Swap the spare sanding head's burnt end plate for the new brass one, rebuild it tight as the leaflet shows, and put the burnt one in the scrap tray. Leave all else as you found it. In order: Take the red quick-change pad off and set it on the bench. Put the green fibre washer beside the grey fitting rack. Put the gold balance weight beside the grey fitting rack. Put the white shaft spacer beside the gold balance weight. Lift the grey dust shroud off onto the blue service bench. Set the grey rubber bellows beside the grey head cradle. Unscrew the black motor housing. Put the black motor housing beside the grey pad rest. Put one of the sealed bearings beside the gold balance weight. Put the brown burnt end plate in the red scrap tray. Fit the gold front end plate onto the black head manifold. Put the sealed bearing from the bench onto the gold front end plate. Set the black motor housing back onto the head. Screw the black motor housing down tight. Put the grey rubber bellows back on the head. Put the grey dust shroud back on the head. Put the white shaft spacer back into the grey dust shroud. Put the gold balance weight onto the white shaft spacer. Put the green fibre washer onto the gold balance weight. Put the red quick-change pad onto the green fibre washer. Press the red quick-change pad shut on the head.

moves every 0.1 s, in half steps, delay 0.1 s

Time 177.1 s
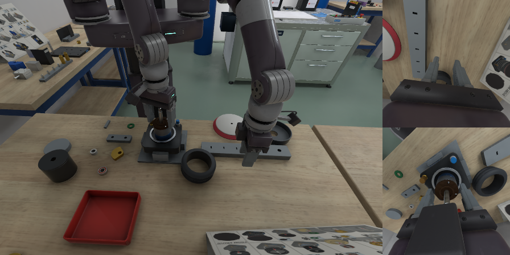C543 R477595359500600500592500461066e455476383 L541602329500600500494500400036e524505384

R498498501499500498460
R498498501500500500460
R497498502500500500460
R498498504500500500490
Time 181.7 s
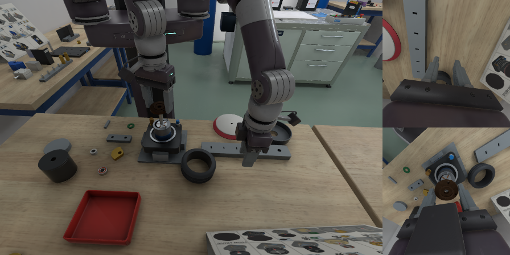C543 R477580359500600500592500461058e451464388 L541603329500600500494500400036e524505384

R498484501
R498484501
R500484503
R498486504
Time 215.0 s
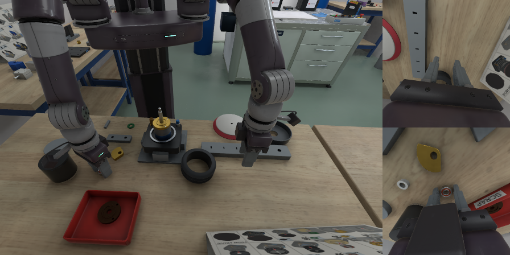C543 R431622330500600500586500450036e424504364 L541602329500600500494500400036e524505384

R500498503500500500500
hold
hold
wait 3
R501476502
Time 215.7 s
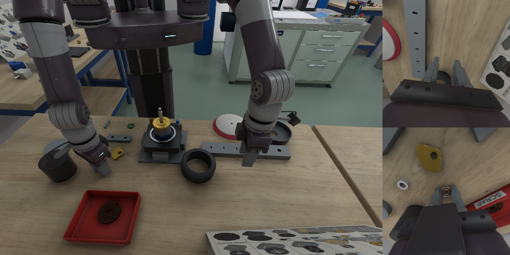C543 R431623330500600500586500450027e424504364 L541602329500600500494500400036e524505384

R502452503500498500500
R504426505
R505412506501496502500
R504404505
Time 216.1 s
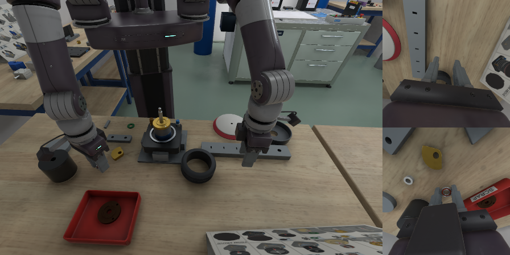C543 R431614330500600499587499451027e424496366 L541603329500600500494500400036e524505384

R502404503503496500500
R501406502
R505410504502496499500
R514416512
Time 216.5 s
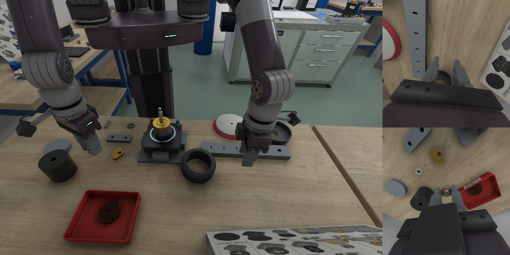C543 R432594331500600499588500453027e424480372 L541602329500600500494500400036e524505384

R526426523501496502500
R548444536501496502500
R568460546503496500500
R581476548502496499500
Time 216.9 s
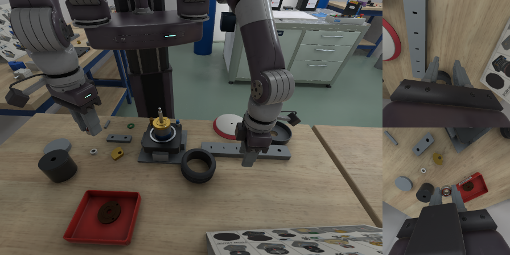C543 R438579335500600499589500455027e426468379 L541602329500600500494500400036e524505384

R584486549502496499500
R583490552502496499500
R582490553502496499500
R580490554502496499500
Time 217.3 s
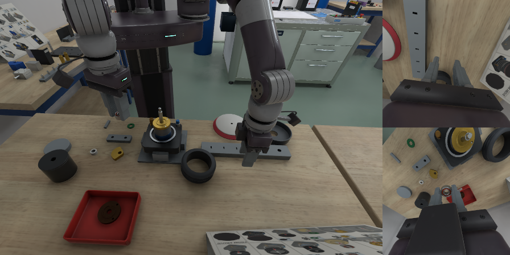C543 R455575345499600500591501458027e435465386 L541603329500600500494500400036e524505384

R576492552502496499500
R571494549502496499500
R563500542500496497500
R539512528
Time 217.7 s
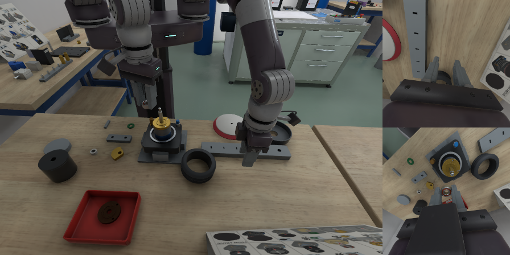C543 R471574355499600500592501460027e443464392 L541602329500600500494500400036e524505384

R515524513
R502518503
R498506501500500500500
hold
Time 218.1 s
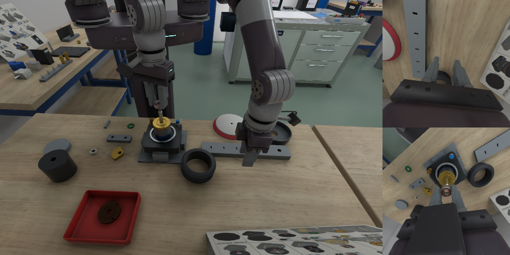C543 R476577359500600500592500461027e446467392 L541603329500600500494500400036e524505384

hold
R500498503
hold
hold
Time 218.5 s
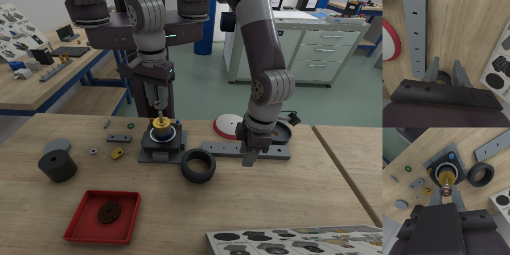C543 R476577359500600500592500461027e447467392 L541602329500600500494500400036e524505384

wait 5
R498500501
R498504501
R500506500
R499506498
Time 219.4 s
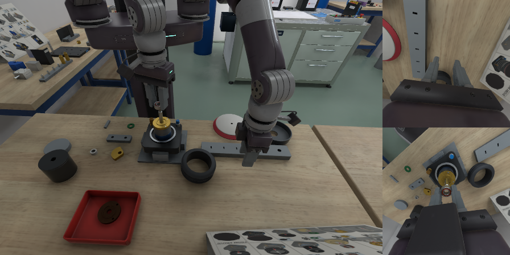C543 R476578359500600500592500461027e447467392 L541602329500600500494500400036e524505384

R500506500
R500506500
R501506502
R498508501
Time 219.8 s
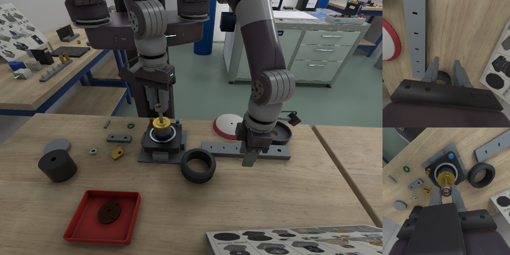C543 R477580358500600500592500461027e447468391 L541603329500600500494500400036e524505384

R497506502
hold
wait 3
R498500504
R498500507
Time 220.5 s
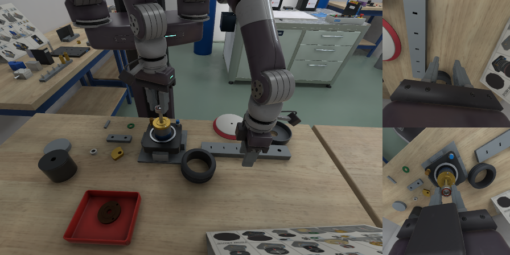C543 R477581358500600500592500461027e448469391 L541602329500600500494500400036e524505384

hold
R498500501
R500502500
R498506501
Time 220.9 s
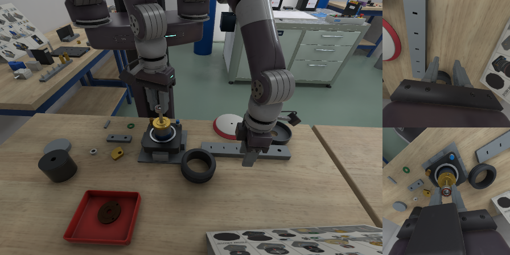C543 R477581359500600500592500461027e448469391 L541602329500600500494500400036e524505384

R500506503
R498506501
R498506501
R497506502
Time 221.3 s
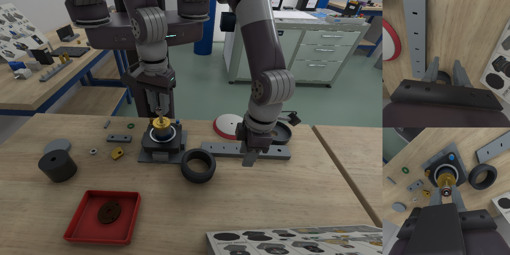C543 R477583359500600500592500461027e448470390 L541603329500600500494500400036e524505384

R498508504
R498510504
R498510501
R498510501
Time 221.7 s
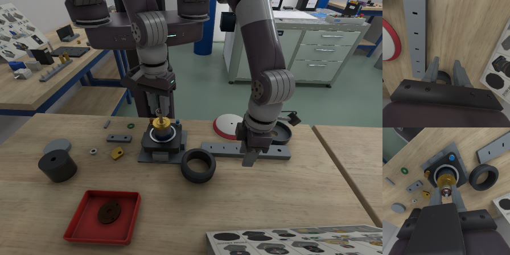C543 R477585359500600500592500461027e449472390 L541603329500600500494500400036e524505384

R498510501
R500510503
R500508503
R500508503
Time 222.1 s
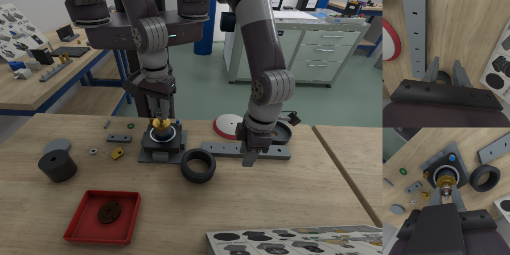C543 R477588359500600500592500461027e450473389 L541603329500600500494500400036e524505384

R498510504
R498510504
R497510502
R497510502
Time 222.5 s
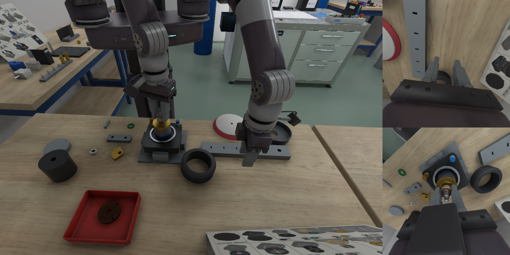C543 R477590359500600500592500461027e450475388 L541603329500600500494500400036e524505384

R497508502
R498506501
R498504501
R498504501
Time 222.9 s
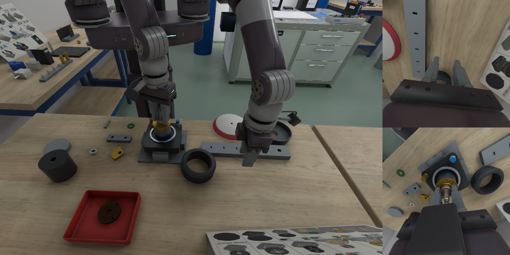C543 R477592359500600500592500461027e451477388 L541603329500600500494500400036e524505384

R497504502
R496506501
R496504501
R498498501
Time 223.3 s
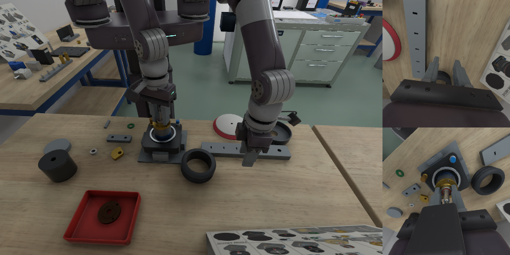C543 R477593359500600500592500461027e451477387 L541602329500600500494500400036e524505384

hold
hold
hold
hold
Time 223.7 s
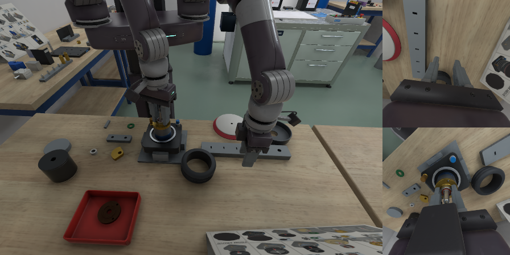C543 R477593359500600500592500461027e451477387 L541603329500600500494500400036e524505384

hold
R498498501500500500515
hold
hold
hold
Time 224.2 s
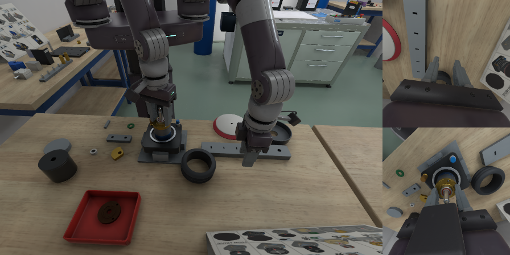C543 R477593359500600500592500461042e451477387 L541602329500600500494500400036e524505384

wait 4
R498478501
R498452501
R498426501
R492414499500500500506
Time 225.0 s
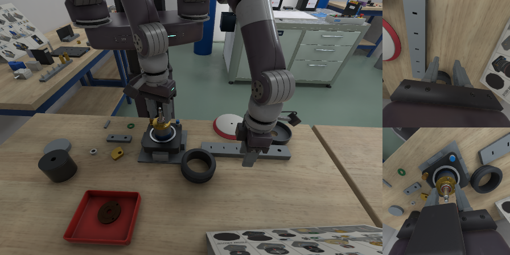C543 R477588358500600500592500461042e450474389 L541603329500600500494500400036e524505384

R466432489500502500500e468450507
R434460478500504500511
R414488468500504500500
R406504467500504500507
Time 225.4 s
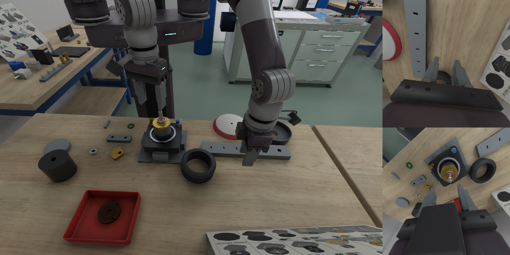C543 R470575356500600499592499460055e443463391 L541602329500600500494500400036e525505383

R406508464501504502500
R407508466501504502506
R407510469498504501500
R404514471498506501507
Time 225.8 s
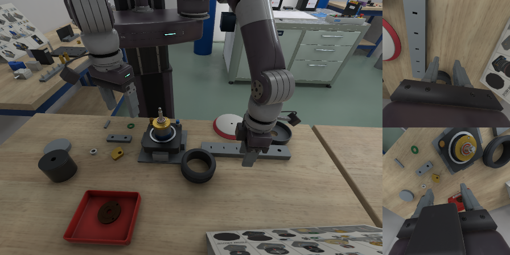C543 R453576349501600500591499458068e433463386 L541602329500600500494500400036e524505383

R404512468
R405512463500504503506
R405514463498506501500
R406516464498506501507
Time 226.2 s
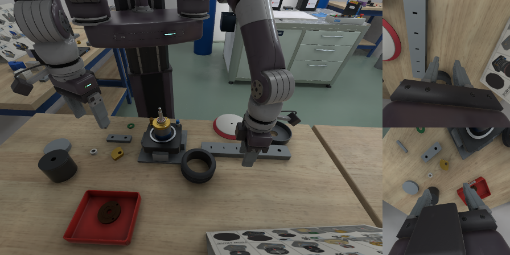C543 R431579341501600500589499454081e422465381 L541602329500600500494500400036e524505383

R406516467
R409518467497504502500
R422534472498504501500
R436554479500504503500
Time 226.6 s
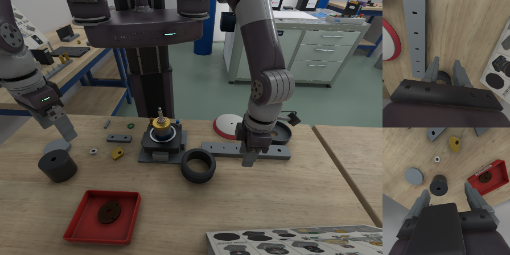C543 R412583333501600500587499452088e411469375 L541602329500600500494500400036e524505383

R455568487
R472572494498500501505
R483560498
R488542501
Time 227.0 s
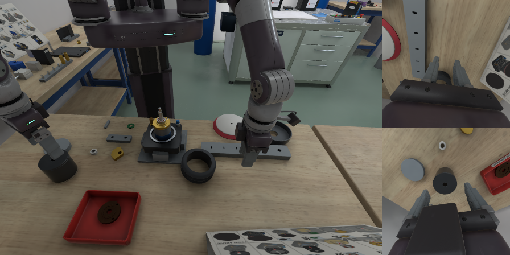C543 R402596329501600501587499450089e405481368 L540602329500600500494500400036e524505383

R494520502497500502497
hold
hold
R500500503500500500500
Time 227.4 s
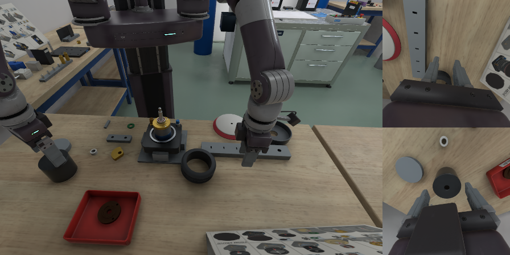C543 R400602329500600500587499450090e404485367 L540602329500600500494500400036e524504383

hold
hold
hold
hold
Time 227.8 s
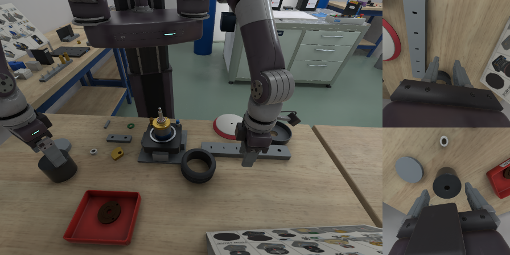C543 R400602329500600500587500450090e404485367 L541602329500600500494500400036e524505383

hold
hold
R504496502
hold
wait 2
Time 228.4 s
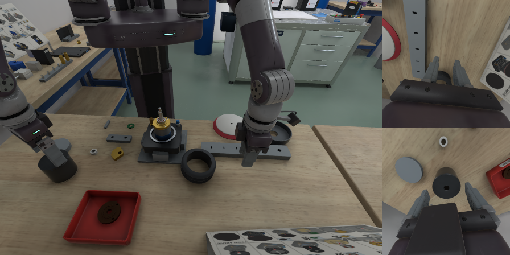C543 R401602329500600500587500450090e405485367 L541602329500600500494500400036e524505383

R502514503500500500496
R502528503
R502534503
R503532500
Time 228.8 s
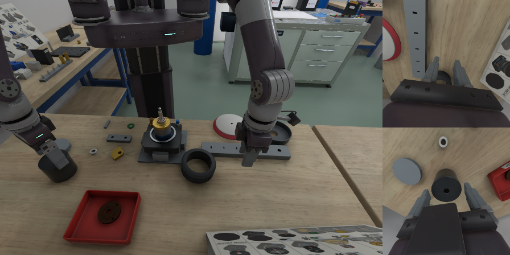C543 R401606329500600500587500450086e405488366 L541602329500600500494500400036e524505383

R503530500
R501526502
R501516502
hold
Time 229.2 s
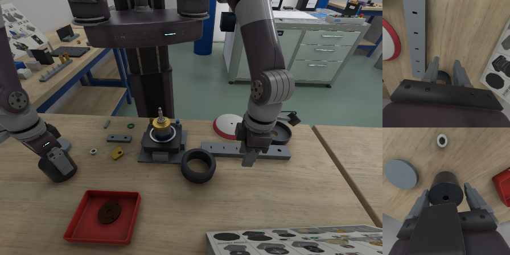C543 R401612329500600500587500450086e405494364 L541602329500600500494500400036e524505383

hold
hold
R501498502500500500460
R501498502500500500460
R501498502500500500460
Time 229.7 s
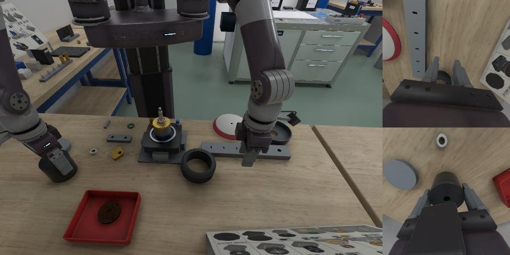C543 R401613329500600500587500450078e405494364 L541602329500600500494500400036e524505383

R501498504500500500490
R501498504500500500490
R500498503500500500490
hold
hold
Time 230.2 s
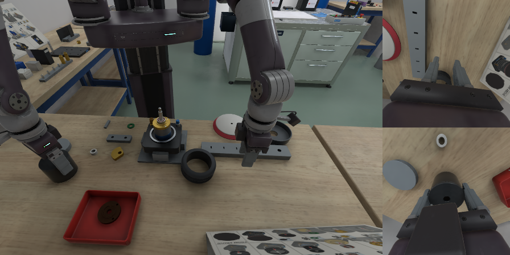C543 R401613329501600500587499450078e405494364 L540602329500600500494500400036e524505383

R505480504
R508458504
R506436501498500501500
R504422502
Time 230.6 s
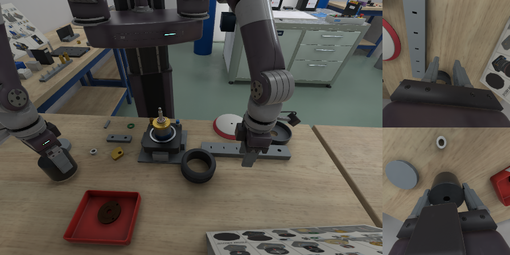C543 R402609329501600500587499450078e405491365 L540603329500600500494500400036e524505383

R504414499
R506416498501500502500
R506418498
R508418501
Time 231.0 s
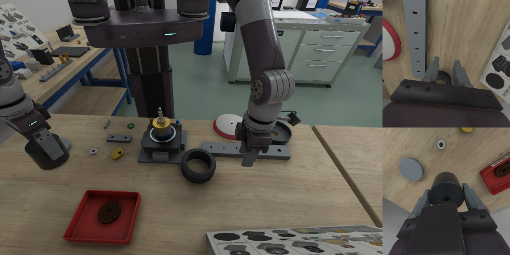C543 R403593329500600499587500450078e407478369 L540602329500600500494500400036e524505383

R523422507500496500500
R541432516500492500500
R556450520500490500500
R564466521500488500500
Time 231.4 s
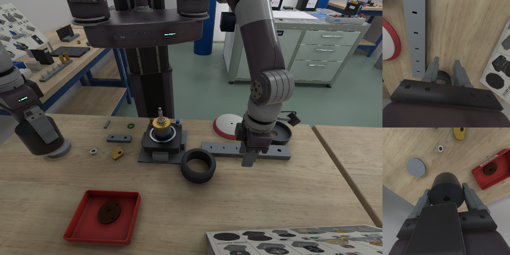C543 R406579330499600499588500452078e410467376 L540602329500600500494500400036e524505383

R571472523502486499500
R574470526502486499500
R573472529500486500500
R572474530500484500500
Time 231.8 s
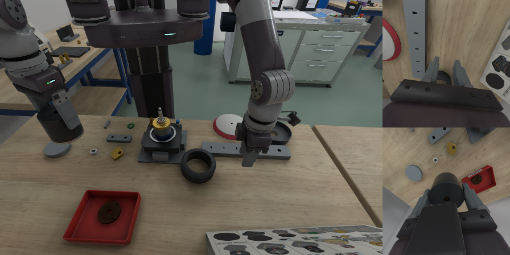C543 R422572335499600500592501461078e417462381 L541603329500600500494500400036e524505383

R573474529502484499500
R575474528500486497500
R577474527499486498500
R577476527500486500500
